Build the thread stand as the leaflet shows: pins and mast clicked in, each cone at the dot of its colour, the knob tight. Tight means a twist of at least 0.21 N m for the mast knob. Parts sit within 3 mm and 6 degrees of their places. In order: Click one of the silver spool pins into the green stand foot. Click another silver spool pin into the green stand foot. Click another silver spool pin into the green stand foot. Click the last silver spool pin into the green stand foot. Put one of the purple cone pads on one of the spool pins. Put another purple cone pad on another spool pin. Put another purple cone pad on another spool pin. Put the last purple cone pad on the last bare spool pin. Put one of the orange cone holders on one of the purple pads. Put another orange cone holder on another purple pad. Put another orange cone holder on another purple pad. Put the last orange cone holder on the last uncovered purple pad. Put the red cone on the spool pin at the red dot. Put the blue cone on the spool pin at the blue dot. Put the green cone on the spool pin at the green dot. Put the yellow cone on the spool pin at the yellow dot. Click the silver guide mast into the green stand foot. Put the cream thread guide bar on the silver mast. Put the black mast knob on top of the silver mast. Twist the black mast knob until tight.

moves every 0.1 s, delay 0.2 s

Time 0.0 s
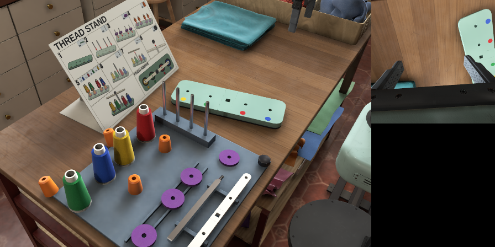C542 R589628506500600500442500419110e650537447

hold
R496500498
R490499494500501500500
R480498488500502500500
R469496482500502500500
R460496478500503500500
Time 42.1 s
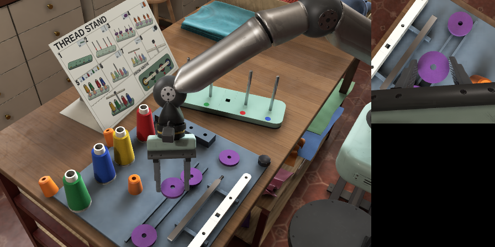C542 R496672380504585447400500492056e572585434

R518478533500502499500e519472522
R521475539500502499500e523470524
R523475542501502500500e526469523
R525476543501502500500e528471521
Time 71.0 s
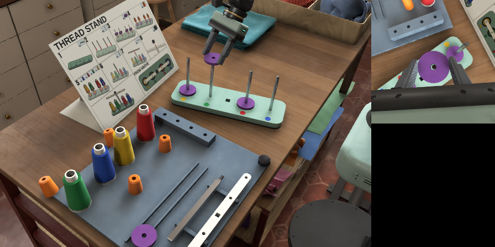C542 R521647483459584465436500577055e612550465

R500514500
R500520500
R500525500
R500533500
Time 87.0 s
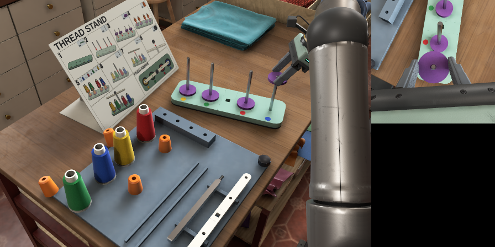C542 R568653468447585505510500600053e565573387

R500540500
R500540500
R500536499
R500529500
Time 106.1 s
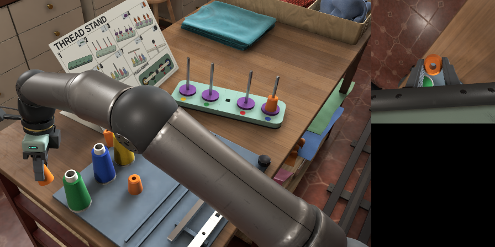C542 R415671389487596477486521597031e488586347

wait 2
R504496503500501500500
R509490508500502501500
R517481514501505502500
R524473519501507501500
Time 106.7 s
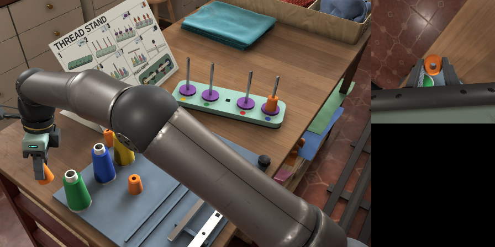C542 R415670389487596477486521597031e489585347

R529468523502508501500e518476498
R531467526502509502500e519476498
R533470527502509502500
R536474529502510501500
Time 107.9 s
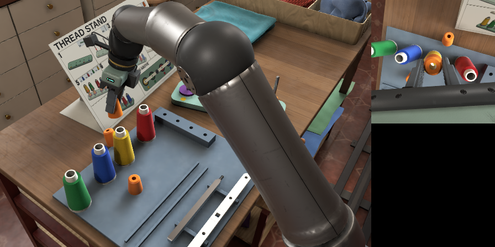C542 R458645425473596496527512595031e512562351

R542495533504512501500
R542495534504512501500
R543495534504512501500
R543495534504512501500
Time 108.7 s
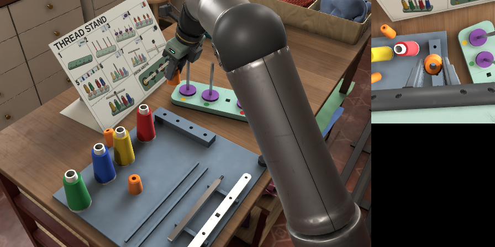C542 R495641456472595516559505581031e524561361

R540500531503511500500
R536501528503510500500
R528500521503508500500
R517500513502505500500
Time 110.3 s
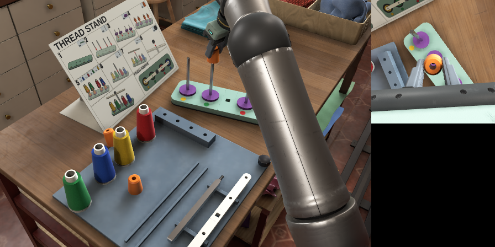C542 R522643485477593529577499564031e531572378

R500512500
R500514500
R500518500
R500524500
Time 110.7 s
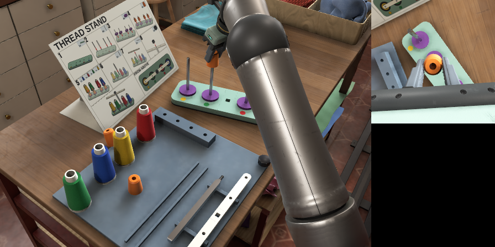C542 R522647485477593529577499564031e531573379

R501532500
R501536499
R500538499
R500534500
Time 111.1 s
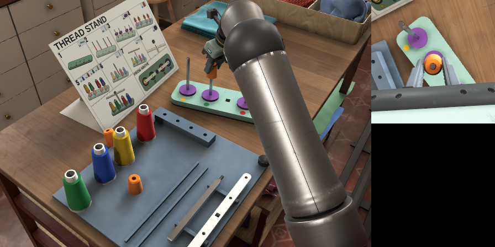C542 R522659485477593529577499563031e530576381

R500528500
R500520500e496509505
R500514499
R500508500
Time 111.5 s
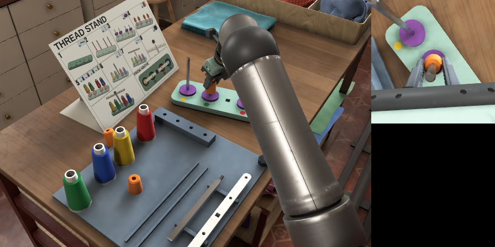C542 R522673485477593529577499564031e530581385

R500504500
hold
hold
R500502500500500500521
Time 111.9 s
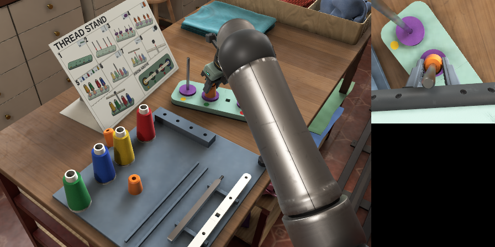C542 R522676485477593529577499563031e529583386

hold
hold
hold
R500498500
R500492500
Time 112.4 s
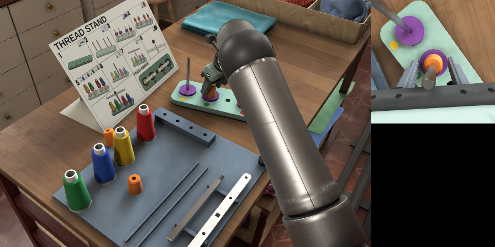C542 R522676485477593529577499563052e529584386

R500484499
R499471498500499500500
R499459497
R499451493500497500500
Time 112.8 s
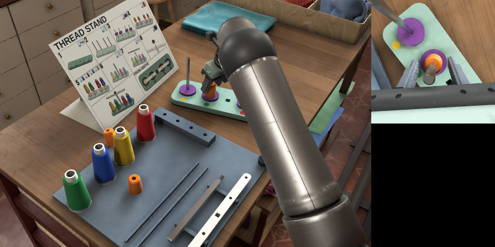C542 R522673484477593529577499563052e529582385

R498450488500495500500
R496459482500493500500
R494472476499490500500
R492487468499487500500
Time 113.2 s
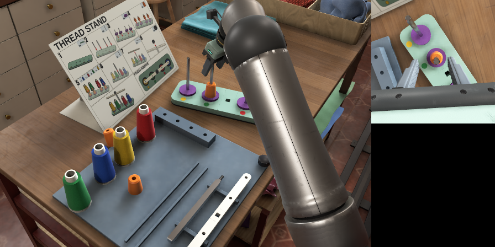C542 R522653481476593529574499567052e530572378

R491498461500484500500
R489505457500482501500
R488509456500482501500
R486511456500481500500
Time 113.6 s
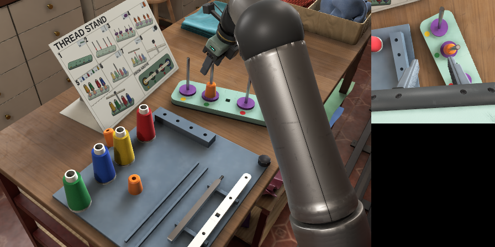C542 R519646467471593523560499580052e533562368

R485511456499481500500
R484511457499481500500
R482511458499481500500
R480511460499482500500
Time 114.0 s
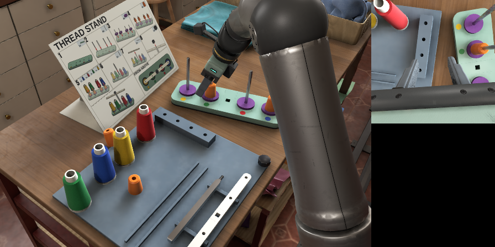C542 R513650448465592514535499594052e536554359

R479511461500482500500
R477511462500481500500
R475510463499481500500
R473511465499482500500
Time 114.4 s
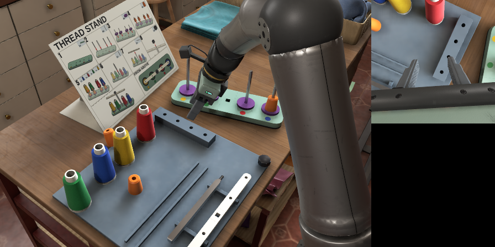C542 R505655430462592504508499600052e537550353

R472510465500481501500
R471510466499481501500
R469511467499482500500
R467512468500482500500
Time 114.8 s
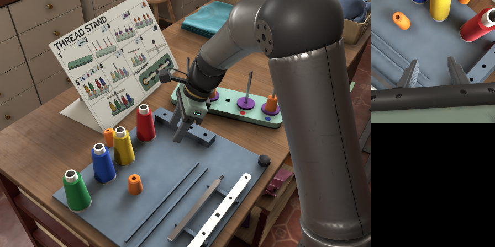C542 R494660414462592493479499598052e535549350

R467511468500481500500
R469510471499482500500
R471510474499484500500
R478507481500489501500
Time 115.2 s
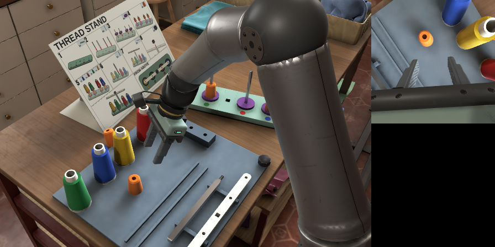C542 R480665399466592482452500588052e530551349

R486505489500493501500
R494502495
hold
hold
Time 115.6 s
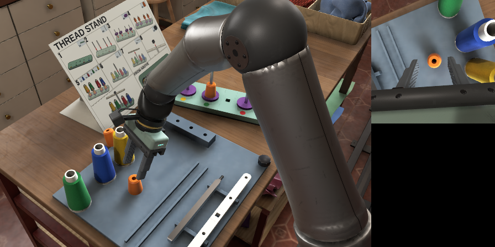C542 R471668390469592475437500578052e525553349

hold
hold
hold
R500505501
R500511501
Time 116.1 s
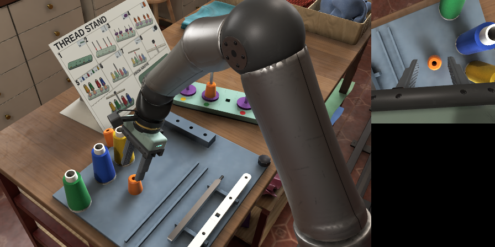C542 R470668390469592475436500577052e525553349

R500519501500500499500
R501525500
R500523500
R501517500
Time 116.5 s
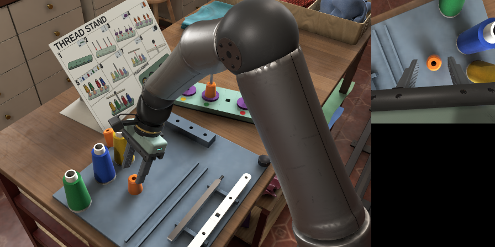C542 R470673390470592475437500577052e523555351

R500510501
R500506501
R500503500
R500502500
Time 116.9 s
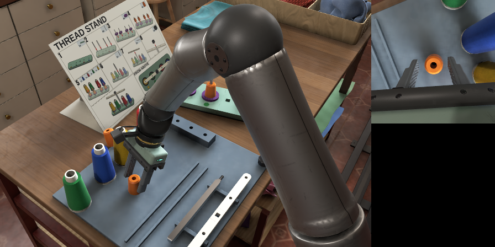C542 R470681390470592475437500577052e521559355

R500501500
hold
R500500500500500500460
R500500500500500500460
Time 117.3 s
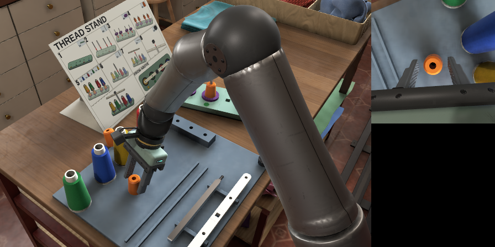C542 R470682390470592475437500577052e520559355

R500500500500500500460
hold
R500499500
R500494500
R500488500
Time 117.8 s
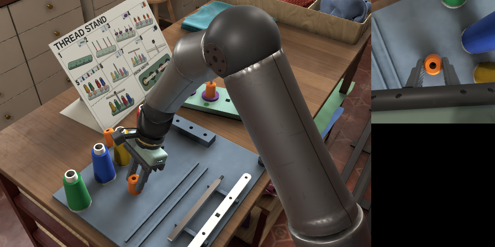C542 R470682390470592475437500577031e520559355

R500480500
R500474500
R500477500
R500484499
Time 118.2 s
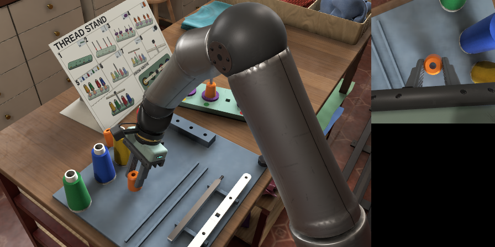C542 R470677390470592475437500577031e522557353

hold
R500498500
hold
hold
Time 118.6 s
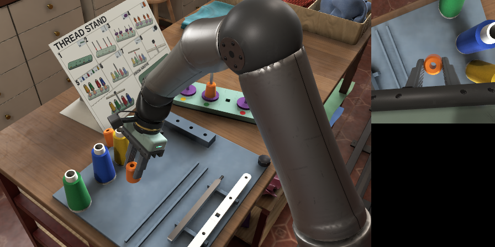C542 R470669390470592475437500577031e525554349

R503498503500497500500
R507495507500494500500
R513490513500490500500
R518486518500486500500
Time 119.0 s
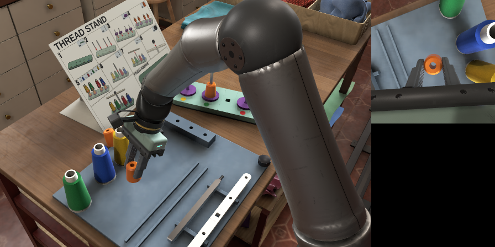C542 R471669391471592475435500576031e525554350

R522484522500483500500
R524484523499481500500
R524484523499481500500
R524485524500481500500
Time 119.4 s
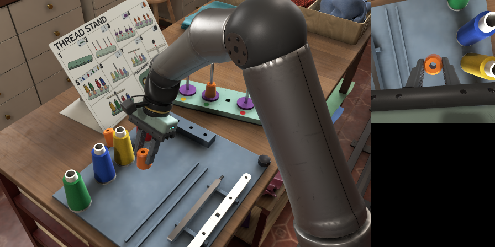C542 R478663398476592470421500562031e527554353

R524485524500481500500
R524486524500481500500
R524487524500481500500
R524488523500481499500
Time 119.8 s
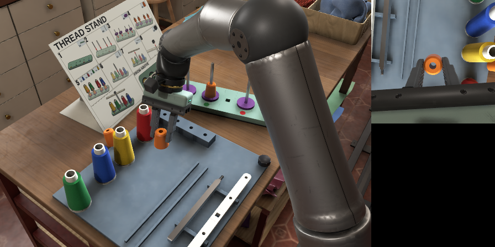C542 R488656409486592463407500536031e529557359

R524489524500481499500
R523489524500481500500
R524490525500481500500
R524491525500481500500
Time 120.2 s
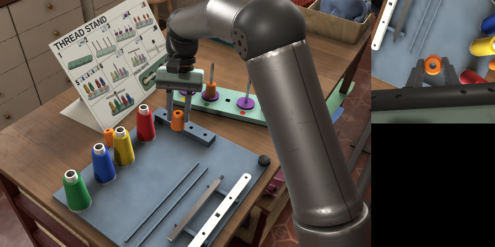C542 R499651420497592461400500508031e531560366

R524491525500481500500
R524492525500481500500
R524492525500481500500
R524493525500481500500
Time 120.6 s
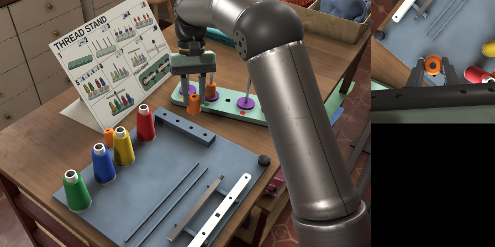C542 R509646431508592462402500478031e533565372

R524494525501482500500
R523495525501481500500
R524495525500481499500
R524496526500481499500
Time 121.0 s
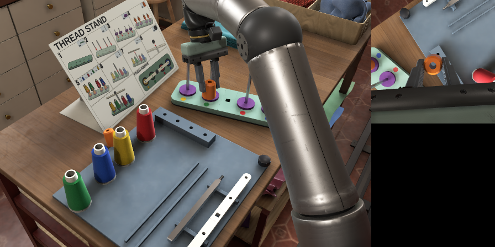C542 R520643442519592466412500452031e535570378

R524497526500481500500
R523497526501481500500
R523498526501481500500
R523499525500481500500
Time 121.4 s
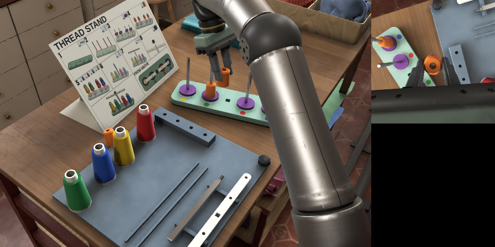C542 R530641454528592473430500428031e537575384

R522500525500482500500
R520500523501484500500
R515500516501488500500
R509500510500493500500
